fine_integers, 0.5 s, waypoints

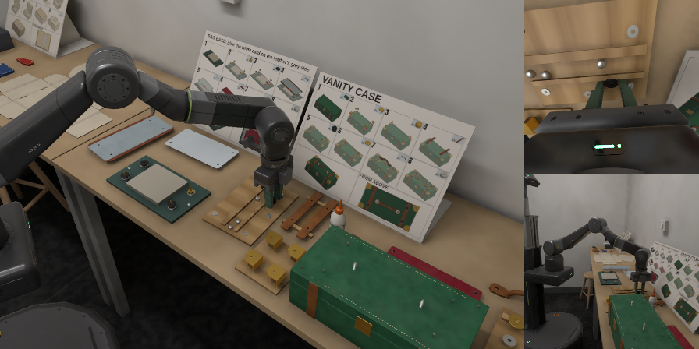R 758 -193 22, 0 0 -100, 90 44 0, 30. Base. Camera 312 -955 834, 37 68 -64, 88 -48 0
75801,-19345,2210,16622,26644,-39,3007,0,0,0

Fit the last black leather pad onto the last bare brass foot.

75731,-19305,3292,16631,26658,-41,1807,0,0,0
